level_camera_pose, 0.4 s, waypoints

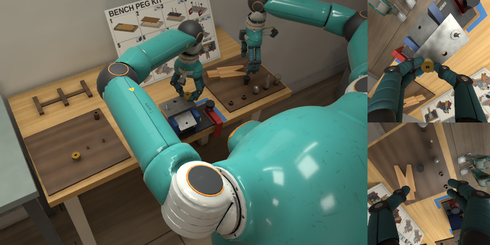R 249 792 979, 1 100 0, 17 0 -98, 76, tips 0 -47 146, 12 46 147, -12 46 147. L 35 804 823, 0 100 0, -95 0 32, 17, tips 0 17 146, 12 -18 147, -12 -16 147. Base. Camera 934, 2 75 66, 100 -3 0
R562698495501600500517500402076t500500500i500500500m500500500 L509701456500600500405500532017t500500500i500500500m500500500 B500500500

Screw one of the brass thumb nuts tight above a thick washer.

L509701456500600500465500594001t500485494i500512496m500510496
